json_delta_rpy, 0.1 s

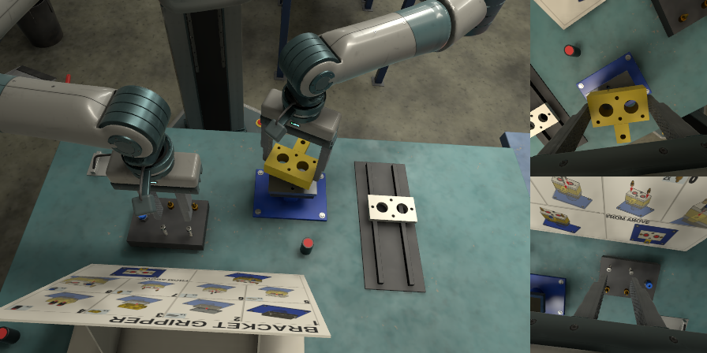R 616 -197 119, 0 0 -100, -34 -94 0, 42. L 569 51 106, 1 0 -100, -67 -74 -1, 99. Base. Camera 946 -146 756, -48 18 -86, 29 95 3

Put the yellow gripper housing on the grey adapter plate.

{"left": {"position": {"x": 2.8, "y": 0.1, "z": 0.1}, "rotation": {"roll": 0.0, "pitch": 0.0, "yaw": 3.3}, "grip": 0.70}}
